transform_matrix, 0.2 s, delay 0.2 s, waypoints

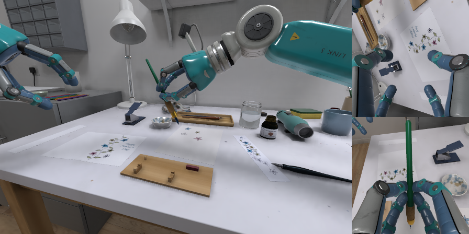R 520 76 897, 21 84 -50, 55 -53 -65, 11, tips 0 -12 122, 11 0 122, 0 12 123, -13 0 123. L 435 277 905, 49 -43 -76, -87 -19 -45, 70, tips 0 42 123, 42 0 123, 0 -42 123, -41 0 123. Base. Head 6 17. Camera 173 10 940, 95 10 -29, 11 -99 0
right matrix: 0.812 0.546 0.206 0.520 0.140 -0.526 0.839 0.076 0.566 -0.653 -0.504 0.897; gripper: 0.011; thumb: 0.000 -0.012 0.122; index: 0.011 0.000 0.122; middle: 0.000 0.012 0.123; ring: -0.013 0.000 0.123
left matrix: -0.045 -0.873 0.485 0.435 -0.881 -0.194 -0.431 0.277 0.470 -0.447 -0.761 0.905; gripper: 0.070; thumb: 0.000 0.042 0.123; index: 0.042 0.000 0.123; middle: 0.000 -0.042 0.123; ring: -0.041 0.000 0.123
base: 0.000 0.000 0.000
head: 0.106 0.297

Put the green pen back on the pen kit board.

right matrix: 0.839 0.516 0.171 0.471 0.315 -0.718 0.621 0.061 0.443 -0.467 -0.765 0.877; gripper: 0.000; thumb: 0.000 0.001 0.115; index: -0.009 0.005 0.111; middle: -0.002 -0.011 0.109; ring: 0.009 0.004 0.109
left matrix: -0.056 -0.876 0.480 0.434 -0.885 -0.179 -0.431 0.277 0.463 -0.449 -0.765 0.906; index: 0.041 0.000 0.123; middle: 0.000 -0.041 0.123; ring: -0.042 0.000 0.123
base: 0.001 0.000 0.000
head: 0.105 0.298
